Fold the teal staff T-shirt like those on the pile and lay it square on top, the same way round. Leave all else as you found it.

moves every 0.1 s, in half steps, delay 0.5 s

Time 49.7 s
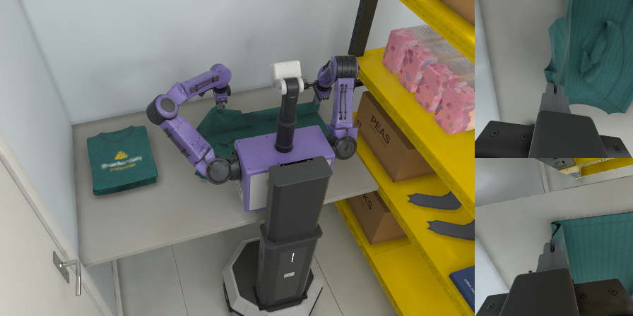C548 R596836640492596526528527408004e596729562 L477808600494598520522521405003e432743521

R490500536 L490498534 B486500500
R490500538 L490500536 B485500500
R488500540 L490500538 B484500500
R488498540 L490498540 B483500500
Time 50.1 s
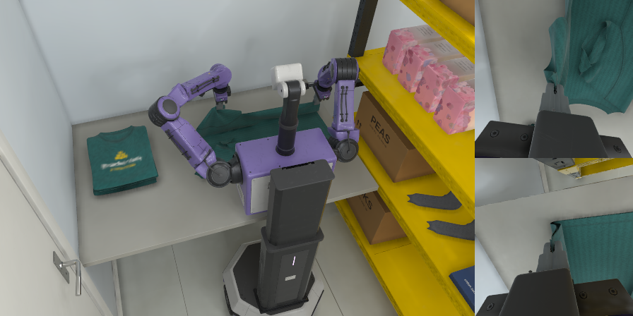C548 R595836640492596526528527408004e597730561 L477808599494598520522521405003e433743520

R488500542 L488498542 B483500501
R488498542 L488500542e510514528 B483500501
R486500544 L486500544e510516528 B483500500
R488500544 L488500544e512516530 B483500500
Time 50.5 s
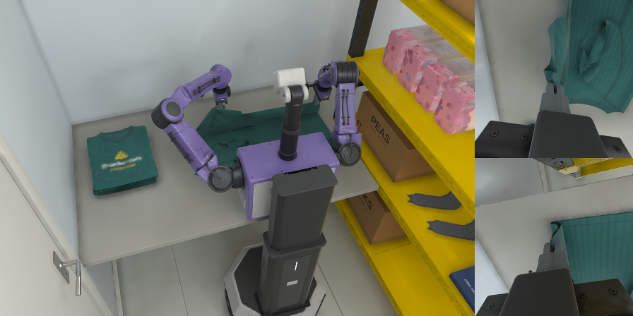C548 R596836640492596526528527408004e597732559 L477808599494598520522521405003e436744517

R488500542 L488498542 B484500500
R490500540 L488500540 B484500501
R490500540 L490500540 B485500500
R490498538 L490500538 B485500500
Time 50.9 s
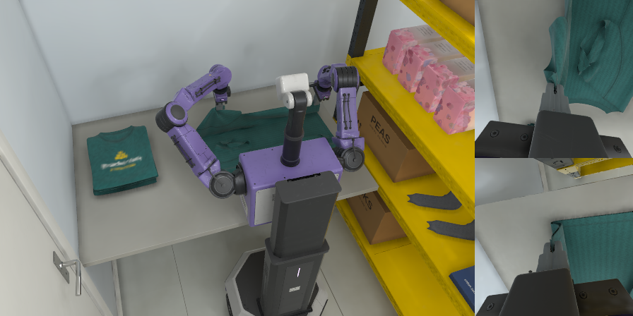C548 R595836639492596526528527408004e597737555 L477808598494598520522521405003e441746514

R490500536 L490500536 B486500500
R492500534 L490500532 B487500501
R492500530 L492498530 B489500500
R492500526 L492500526 B491500500
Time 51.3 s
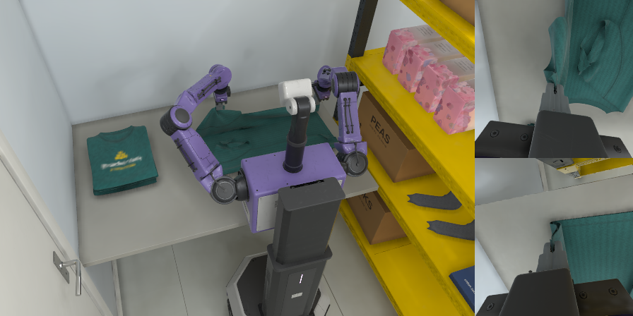C548 R595836639492596526528527408004e598741553 L477808598494598520522520405003e445748512

R492500524 L494500524 B492500500
R494500520 L494500520 B493500500
R496498516 L496500514 B495500500
R498498510 L496500510 B496500500
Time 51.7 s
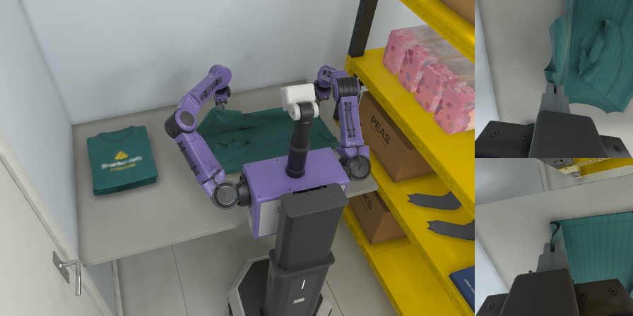C548 R595836640492596526529527408004e599744551 L477808598494598520522521405003e448749510

hold
hold
hold
hold
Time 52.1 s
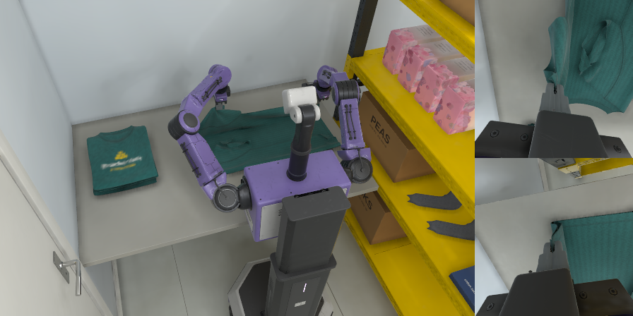C548 R595836640492596526529527408004e599747550 L477808599494598520522521405003e451750509

hold
hold
L500500498
R500502496504500500500 L504506490504504500500
